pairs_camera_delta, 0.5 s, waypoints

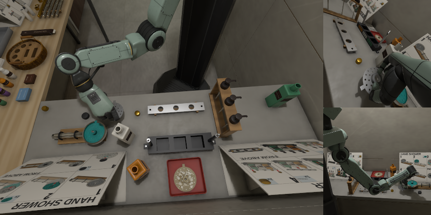R -226 21 665, 2 39 92, 59 74 -33, 18, tips 23 30 129, 24 81 131, 8 53 76, -14 51 68. Base. Camera 1468, -3 -39 -92

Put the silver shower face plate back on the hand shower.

position x=-59 y=+51 z=-64 rotation rx=+0.2 ry=-0.5 rz=-1.5 grip=-15 thumb thumb_x=+1 thumb_y=+10 thumb_z=-3 index index_x=+1 index_y=-11 index_z=-4 middle middle_x=+0 middle_y=+0 middle_z=+0 ring ring_x=+0 ring_y=+0 ring_z=+0 | base forward=+0 left=+0 turn_left=+0.0
